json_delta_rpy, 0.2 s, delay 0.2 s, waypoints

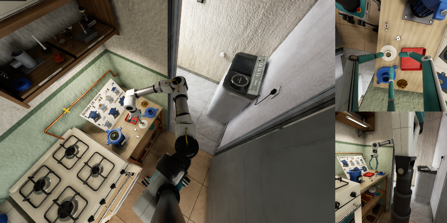R 498 -248 937, 0 0 -100, 98 -21 0, 52, tips 0 -32 200, 28 16 199, -28 16 199. Base. Camera 17 -60 1981, 28 -36 -89, -78 -62 0

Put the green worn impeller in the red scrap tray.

{"arm": {"position": {"x": 20.6, "y": 54.5, "z": 40.0}, "rotation": {"roll": 0.1, "pitch": 0.1, "yaw": 0.0}, "index": {"index_x": -1.0, "index_y": 0.0, "index_z": 0.0}, "middle": {"middle_x": -0.1, "middle_y": 0.1, "middle_z": -0.1}}, "base": {"forward": -0.1, "left": 0.4, "turn_left": 0.0}}
